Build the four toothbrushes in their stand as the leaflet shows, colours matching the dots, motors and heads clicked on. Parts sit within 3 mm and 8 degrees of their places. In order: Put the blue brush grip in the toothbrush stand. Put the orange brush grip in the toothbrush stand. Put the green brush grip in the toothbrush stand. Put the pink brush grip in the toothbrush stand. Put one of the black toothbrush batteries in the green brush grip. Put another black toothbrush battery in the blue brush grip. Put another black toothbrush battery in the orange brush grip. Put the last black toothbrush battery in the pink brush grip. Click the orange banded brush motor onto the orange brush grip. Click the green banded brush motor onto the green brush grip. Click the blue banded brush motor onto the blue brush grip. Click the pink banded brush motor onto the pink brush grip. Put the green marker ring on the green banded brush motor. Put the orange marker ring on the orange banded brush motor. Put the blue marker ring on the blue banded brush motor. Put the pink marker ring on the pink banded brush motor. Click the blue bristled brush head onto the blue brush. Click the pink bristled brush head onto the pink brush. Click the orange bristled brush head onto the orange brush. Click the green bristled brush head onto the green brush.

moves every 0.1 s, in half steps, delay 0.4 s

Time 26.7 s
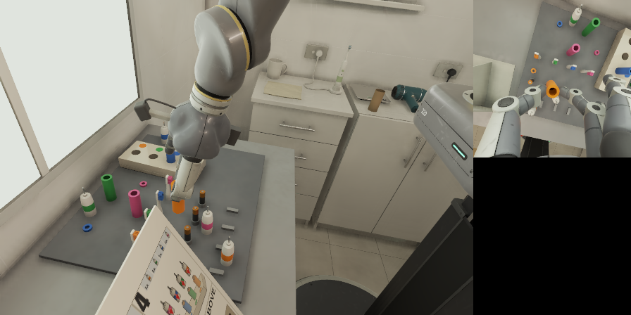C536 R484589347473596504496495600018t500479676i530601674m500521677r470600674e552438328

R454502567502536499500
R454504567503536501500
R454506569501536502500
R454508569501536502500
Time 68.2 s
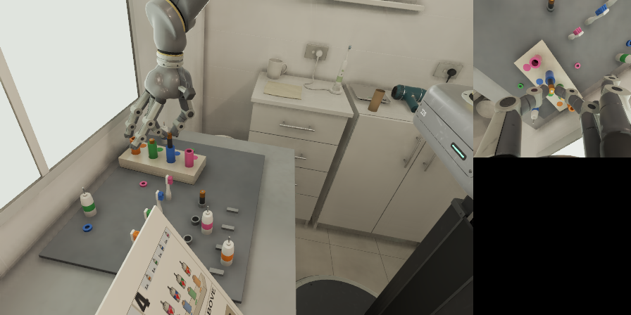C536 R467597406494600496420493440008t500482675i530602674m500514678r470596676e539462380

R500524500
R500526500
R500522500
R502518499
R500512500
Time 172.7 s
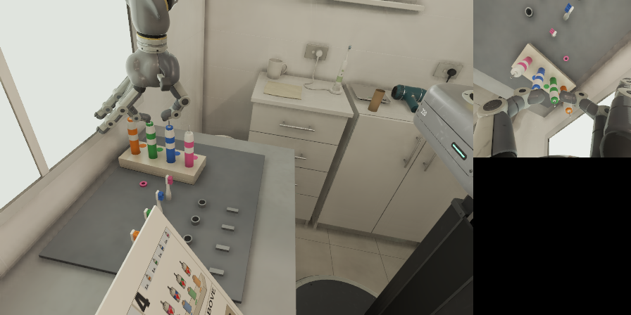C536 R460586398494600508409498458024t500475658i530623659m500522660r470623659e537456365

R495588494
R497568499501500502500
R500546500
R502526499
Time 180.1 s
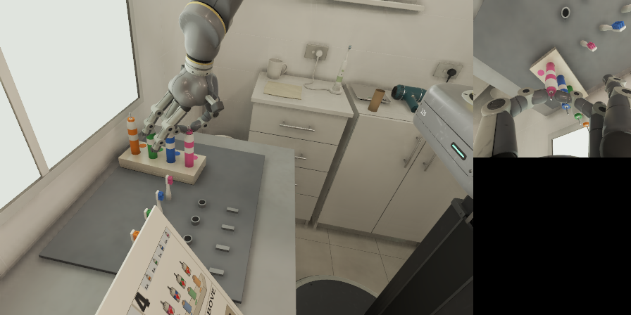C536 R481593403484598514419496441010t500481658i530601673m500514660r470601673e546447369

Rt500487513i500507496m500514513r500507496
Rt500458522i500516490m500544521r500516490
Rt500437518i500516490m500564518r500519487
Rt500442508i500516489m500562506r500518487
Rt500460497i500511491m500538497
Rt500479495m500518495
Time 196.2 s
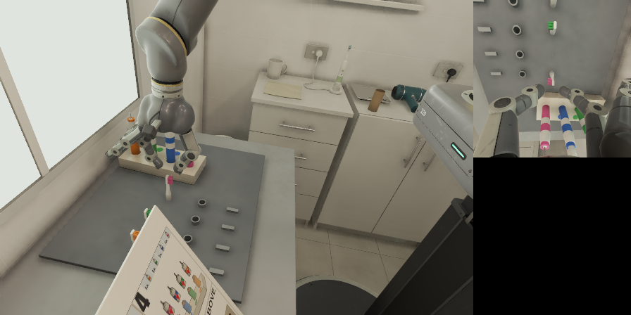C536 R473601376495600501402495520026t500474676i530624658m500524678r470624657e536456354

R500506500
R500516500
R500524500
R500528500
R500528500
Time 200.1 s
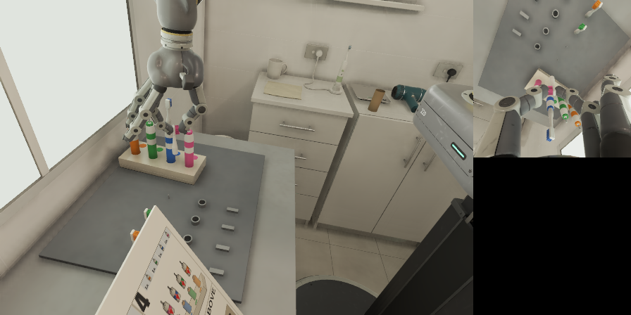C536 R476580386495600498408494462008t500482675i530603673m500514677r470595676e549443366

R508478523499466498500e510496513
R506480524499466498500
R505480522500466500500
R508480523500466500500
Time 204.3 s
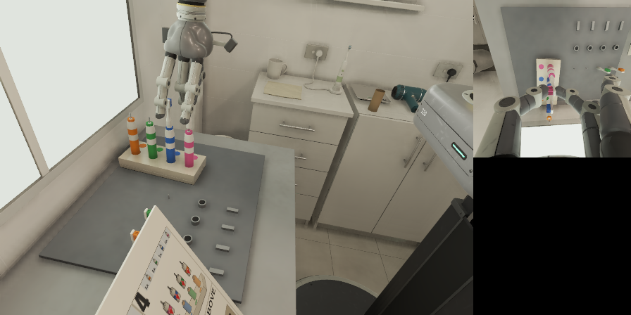C536 R482572404498600495476494403008t500482675i530603674m500514677r470594676e557443382

R500516500
hold
hold
R501508497
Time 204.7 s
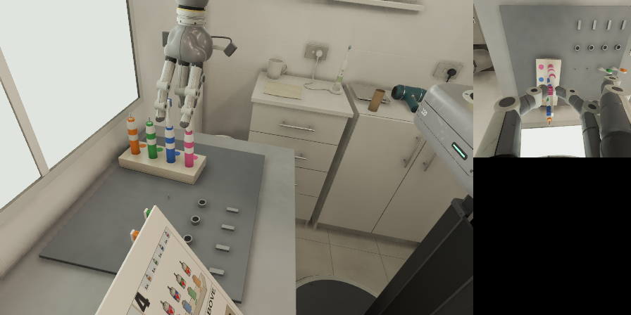C536 R482574404498600495476494403008t500482675i530603674m500514677r470594676e556444383

R501506497
R502504499
R502502499
hold
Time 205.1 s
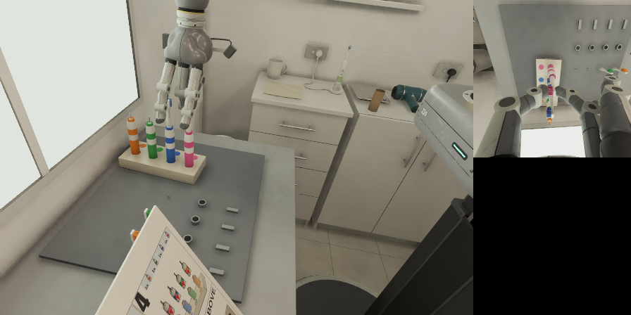C536 R481575404498600495476494403008t500482675i530603674m500514677r470594676e556444383

hold
R500502500t500510496i500503498m500485494
R500500500t500499500i500501500m500499500
Rt500498500m500501500
R500496500t500497500m500502500
R500480500t500497500m500503500
R499462498500502500500t500494500i500506496m500507500r500509496
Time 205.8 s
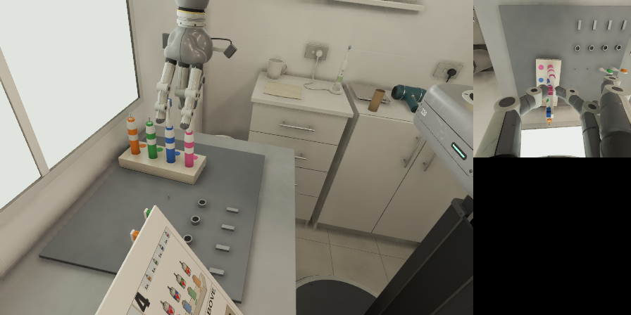C536 R482574404498600495476494403009t500482675i530603674m500514677r470594676e556444383

R498454486500508500500i500514491m500507500r500519490
R494458472500516500500t500497500r500518490
R490474458500524500500i500512491r500516490
R489488448499532498500t500499501i500510491r500513491
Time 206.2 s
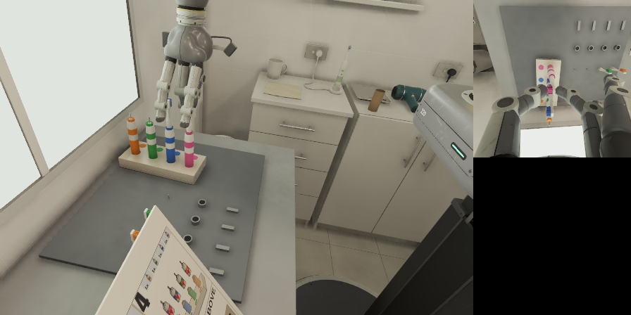C536 R482571404498600495476494403015t500478675i530603673m500517678r470594676e558442381

R489500441499536498500i500508493r500511492
R485508439500536500500i500506495r500507494
R485514439500536500500r500503497
R488516440500536500500r500502498
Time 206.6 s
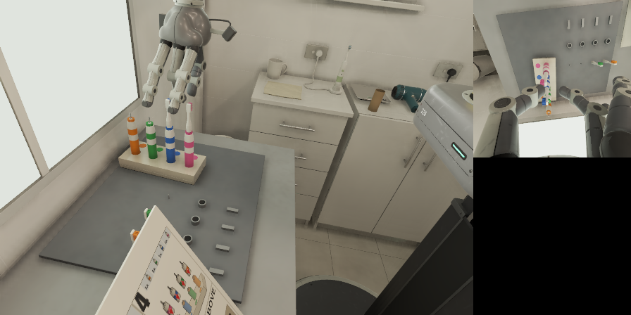C536 R480564398497600495465494407025t500474675i530616665m500523678r470612666e559438377

R488520440500536500500r500503497
R488522440500536500500
R485524439500536500500r500505496
R486526440500536500500
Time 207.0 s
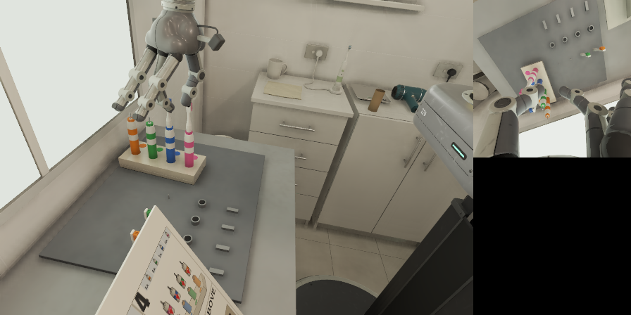C536 R477566383497600496437494422027t500473676i530625657m500524678r470621660e556437367

R487528438500536500500r500504496
R488530440500536500500r500501499
R487532438500536500500
R487534438501536502500
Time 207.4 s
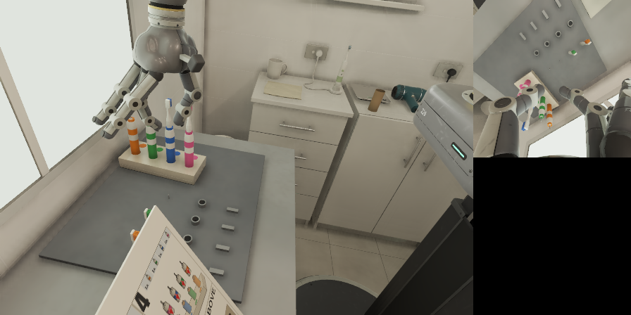C536 R474571370496600497418495443027t500473676i530624657m500524678r470623659e551439359

R488536440501536502500
R486538440500536500500
R486542440500536500500
R486546440501536502500
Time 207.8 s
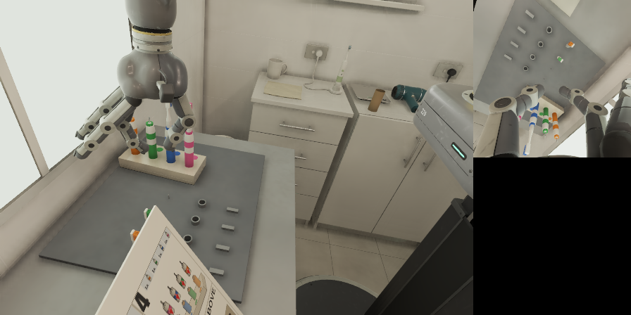C536 R471578356496600498405495468027t500473676i530624657m500524678r470625657e546443349

R489550441501534502500
R489554448501530502500
R492550464498522501500
R495540480498512501500
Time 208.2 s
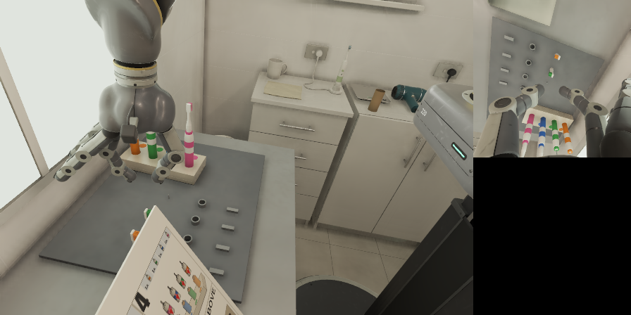C536 R468587343495600500400495496027t500473676i530624657m500524678r470625657e540449338

R499526492
R500514496
R500506500
R501502502
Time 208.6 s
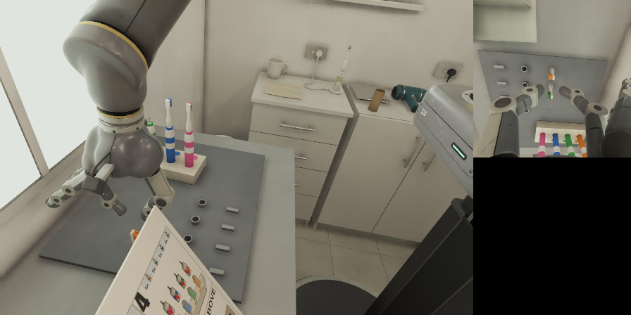C536 R466597334495600501401495516027t500473676i530624657m500524678r470625657e536455332

hold
hold
R500508500
R499518503
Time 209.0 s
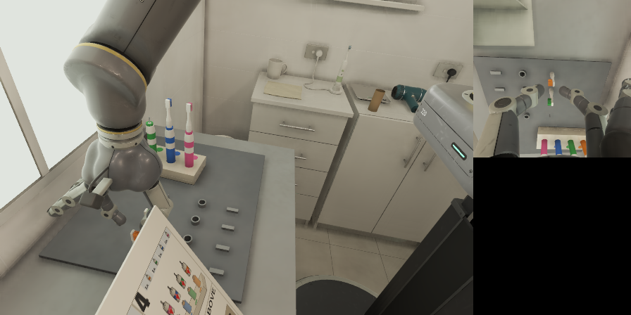C536 R465601333495600501402495517027t500473676i530624657m500524678r470625657e534458331

R499524503500502500500
R499528503
R501528502
R500524500
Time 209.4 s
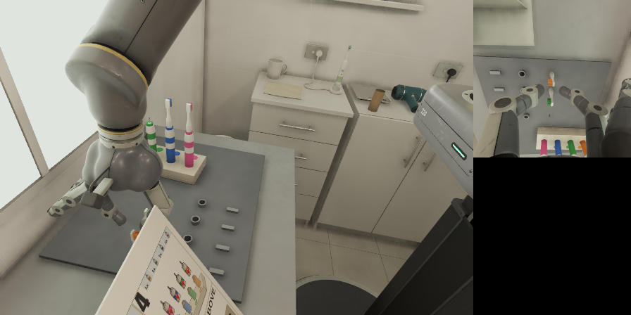C536 R465602333495600501402495517027t500473676i530624657m500524678r470625657e533459331

R500518500
R502514499
R500506500
hold
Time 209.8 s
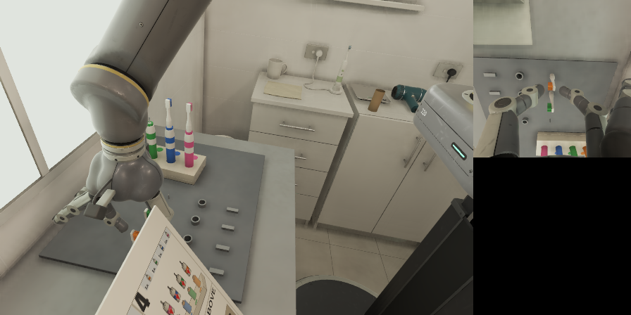C536 R465608333495600501402495518027t500473676i530624657m500524678r470625657e531462331

hold
hold
Rt500506500m500496501
hold
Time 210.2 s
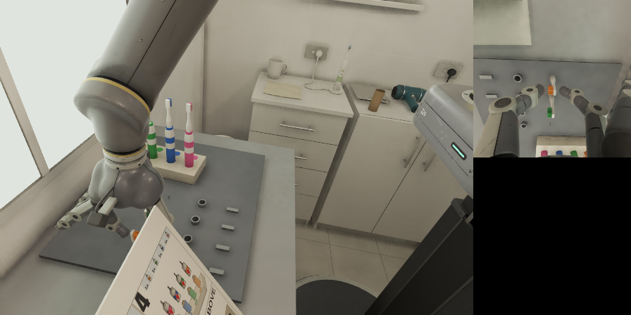C536 R465611333495600501402495518027t500473676i530624657m500524678r470625657e530464331

Rm500496500
Rt500506500m500494500
Rt500506500m500494500
hold
Rt500501499m500498499
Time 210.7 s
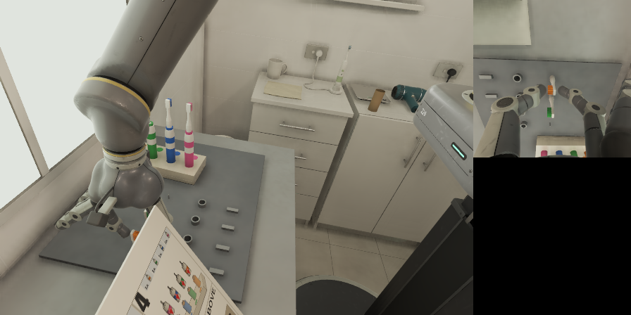C536 R465611333495600501402495518019t500478676i530624657m500520679r470625657e530464331

Rt500508496i500497502m500487494r500497503
Rt500515493i500494505m500475488r500493506
Rt500521491i500493506m500469484r500493506
R500490500t500520491i500492506r500492506
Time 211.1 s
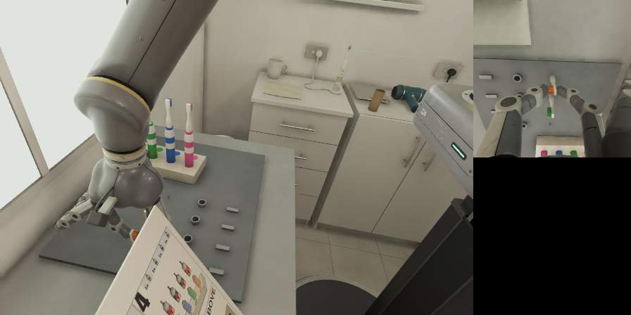C536 R465611333495600501402495518012t500482677i530624657m500517679r470625657e530464331

R500472500i500492506r500492506
R500450504500498500500i500492506r500492506
R500430509500494500500i500492505r500492505
R493420523500488500500i500492505r500492505
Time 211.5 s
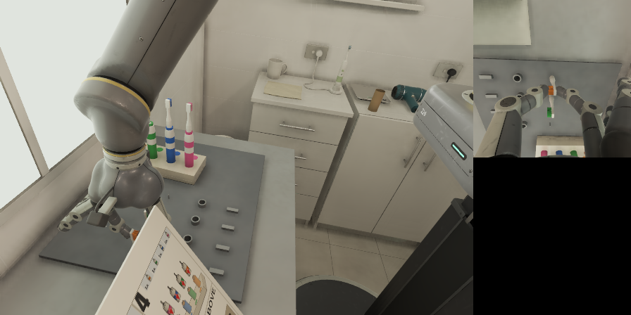C536 R465611333495600501402495518009t500483675i530619662m500515678r470619662e530464331

R487420543500478500500i500492505r500492505
R483432560501468497500i500492505r500492505
R480444566501466497500i500492504r500492504
R478456567500466500500
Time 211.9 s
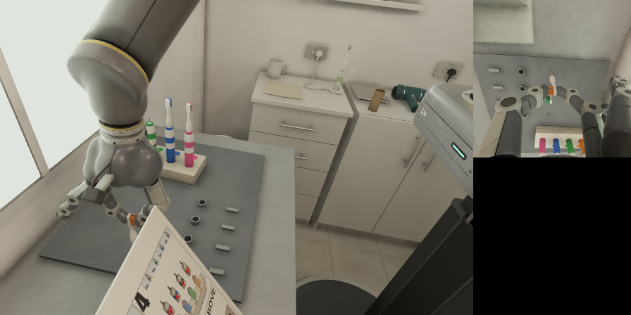C536 R465598335494600501401494515008t500483675i530609669m500515678r470609669e534457332

R480462566500466500500
R480466566499466498500i500496501r500496501
R480470566499464498500
R480474566500464500500
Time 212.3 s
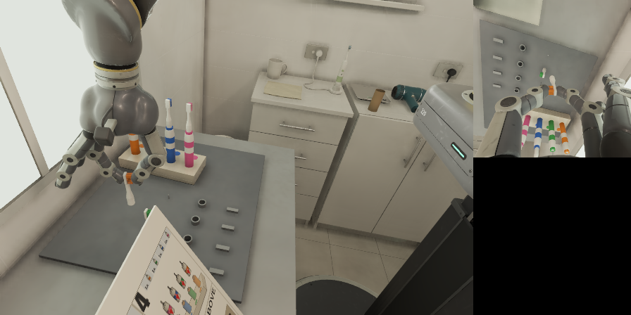C536 R460583349494600500401494488008t500483675i530598675m500515677r470599675e539450345

R480474566500466500500
R480476566500466500500
R480478566500466500500
R480480566500466500500
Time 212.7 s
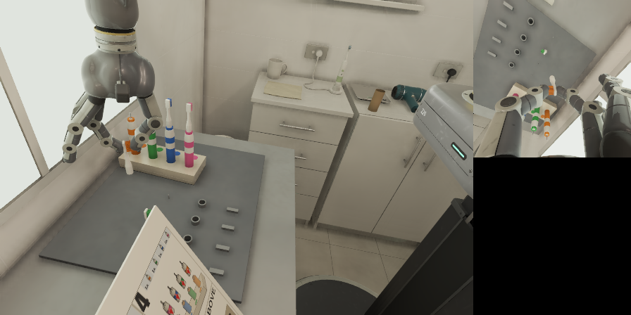C536 R457577362495600498407495464008t500483675i530594676m500515677r470595676e540450353

R480482566500466500500
R479482565501466502500
R481484564500466500500
R481484566500466500500
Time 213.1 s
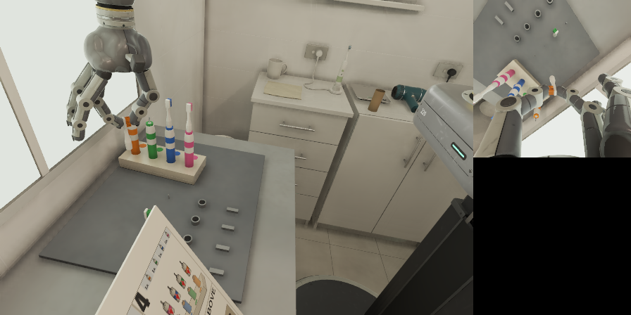C536 R452571377496600497419495441008t500483675i530594676m500515677r470594676e539453363

R480486566500464500500
R478488567500464500500
R479490565501466502500
R482490561501468502500
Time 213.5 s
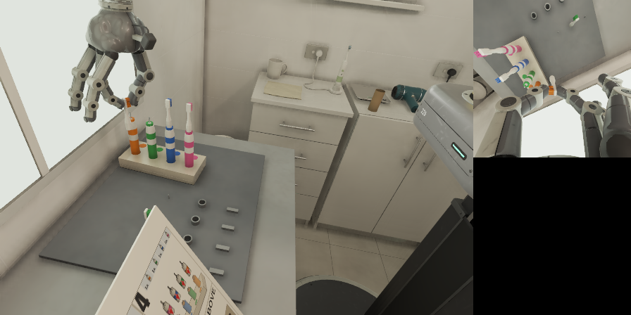C536 R447567393497600495440495420008t500483675i530594676m500515677r470594676e538460374

R484492556500470500500
R485500544500478500500
R490508526500486500500
R496512511
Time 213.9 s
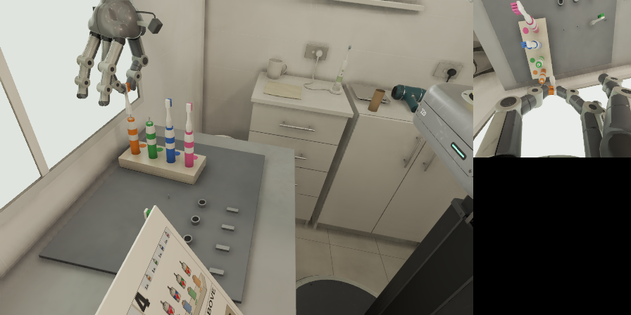C536 R443564407498600495464494407008t500483675i530594676m500515677r470594676e535470381

R499510503503498501500
R498508501
R500504500
hold
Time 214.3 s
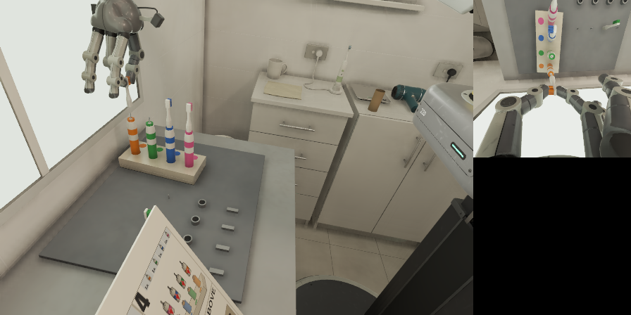C536 R441566414499600494476494403008t500483675i530594676m500515677r470594676e533479383

hold
hold
hold
hold
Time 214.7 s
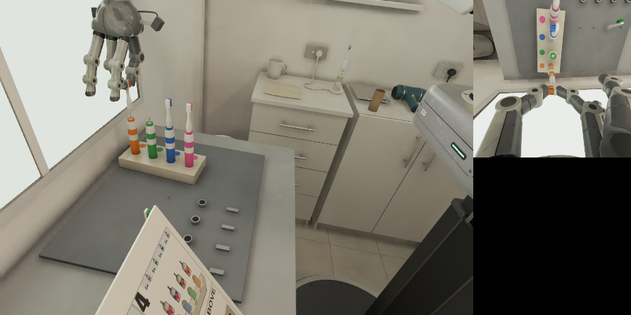C536 R441567414499600495476495403008t500483675i530594676m500515677r470594676e533479383

hold
R497504499500502500500
R495508498500504500500
R497512499500504500500
R500512500
R500508500
R500506500
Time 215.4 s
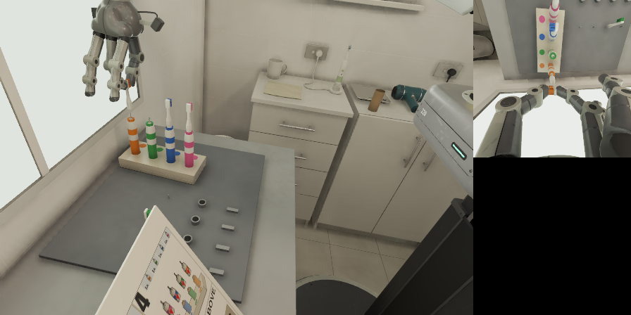C536 R440568414499600495474495403008t500483675i530594676m500515677r470594676e532480383

R500506500
R500506500
R500504500
R500502500
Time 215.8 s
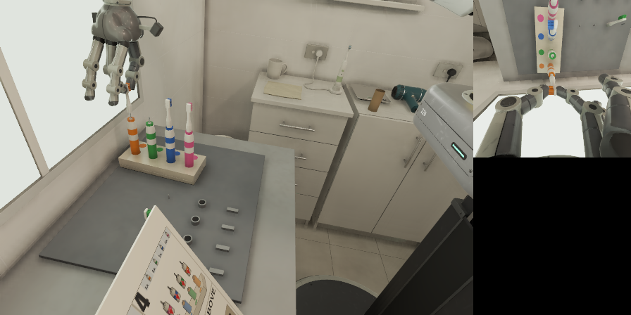C536 R440570414499600495473495404008t500483675i530594676m500515677r470594676e532480383

R500502500
hold
hold
hold
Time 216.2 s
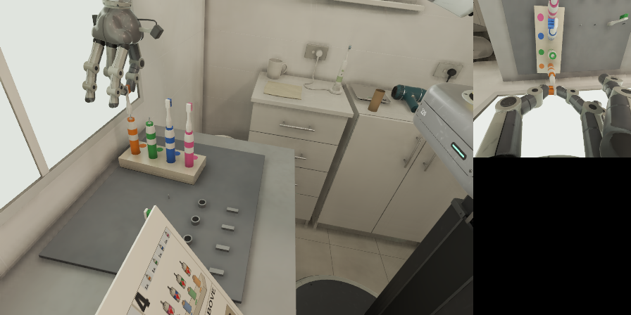C536 R440571414499600495474495404008t500483675i530594676m500515677r470594676e532481383

R500506500
R500512500
R500516500
R500518500
R500518500
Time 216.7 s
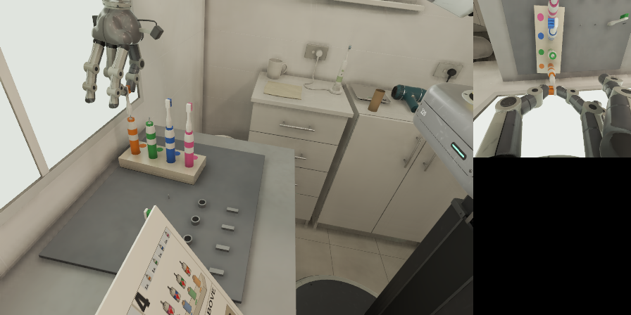C536 R440571414499600495474495404008t500483675i530594676m500515677r470594676e532481383

R502516499
R502516499
R500518500
hold
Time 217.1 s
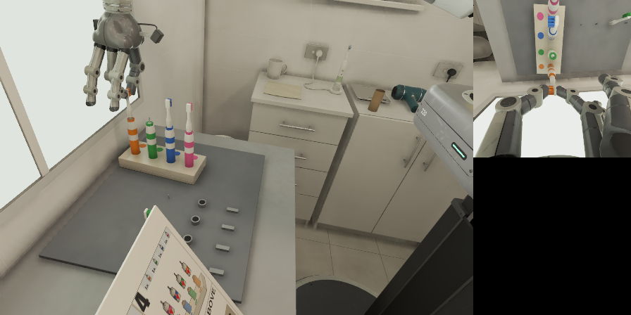C536 R440573414498600495474495404008t500484675i530594676m500515677r470594676e531483384

hold
R502508499
R502506499
R500504500
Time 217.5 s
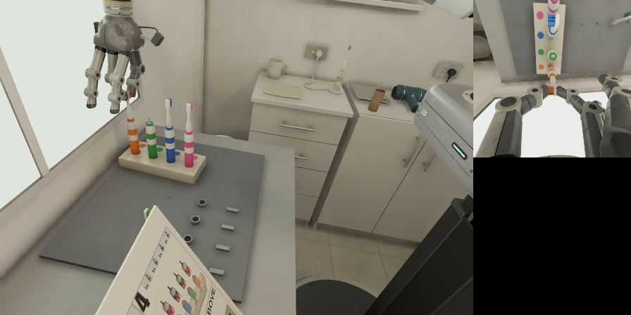C536 R440575414498600495474495404008t500484675i530594676m500515677r470594676e531483384

R500502500
hold
hold
R502500499t500510496m500484494
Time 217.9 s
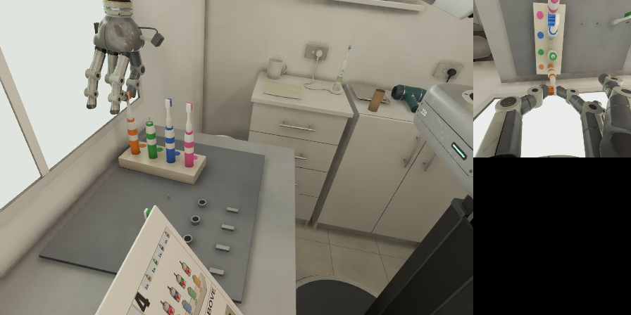C536 R440575414498600495474495404008t500484675i530594676m500515677r470594676e531483384

Rt500499500m500499500
R500498500t500498500m500501500
R500496500t500498500m500502500
R500480500t500497500m500503500
R501462497500502500500t500494500i500509496m500506500r500509496
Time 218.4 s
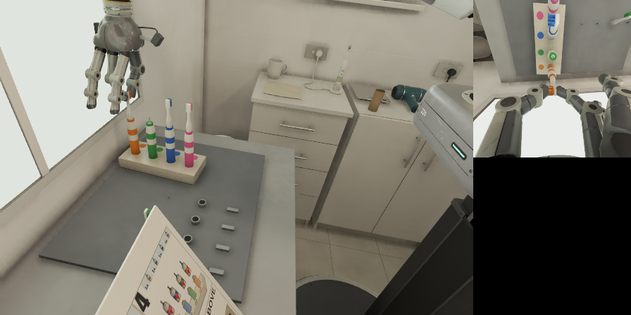C536 R440575414498600495474495404009t500483675i530594676m500515678r470594676e531482384

R506458489500508500500t500493500i500519490m500506500r500516492
R510464478500514500500t500495500i500518490r500521488
R514480463500522500500i500516490r500519488
R520496452500530500500i500513490r500514489
